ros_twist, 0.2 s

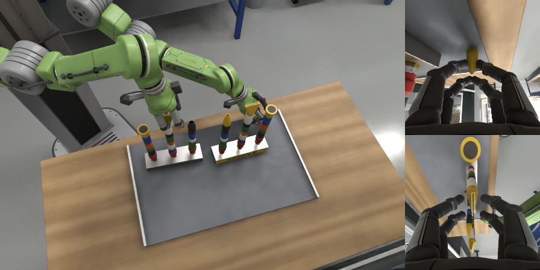R 574 165 313, 9 18 -98, -84 54 2, 30, tips 19 -23 146, 18 23 147, -18 22 146, -18 -22 147. L 673 497 52, 50 41 -77, -63 78 0, 10, tips 19 12 146, 18 -14 145, -18 -5 146, -18 5 146. Base. Camera 912 -56 992, -32 31 -89, 69 73 1

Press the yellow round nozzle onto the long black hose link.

right_twist: {linear: {x: 0.001, y: 0.000, z: 0.035}, angular: {x: 0.00, y: 0.00, z: 0.00}}
right_gripper: {position: 0.030}
right_thumb: {thumb_x: 0.000, thumb_y: 0.000, thumb_z: 0.000}
right_index: {index_x: 0.000, index_y: 0.000, index_z: 0.000}
right_middle: {middle_x: 0.000, middle_y: 0.000, middle_z: 0.000}
right_ring: {ring_x: 0.000, ring_y: 0.000, ring_z: 0.000}
left_twist: {linear: {x: -0.006, y: -0.015, z: 0.060}, angular: {x: 0.00, y: 0.00, z: 0.02}}
left_gripper: {position: 0.000}
left_thumb: {thumb_x: 0.001, thumb_y: -0.051, thumb_z: -0.052}
left_index: {index_x: 0.000, index_y: 0.064, index_z: -0.078}
left_middle: {middle_x: 0.000, middle_y: 0.057, middle_z: -0.091}
left_ring: {ring_x: 0.000, ring_y: -0.056, ring_z: -0.093}
cmd_vel: {linear: {x: 0.000, y: 0.000}, angular: {z: 0.00}}
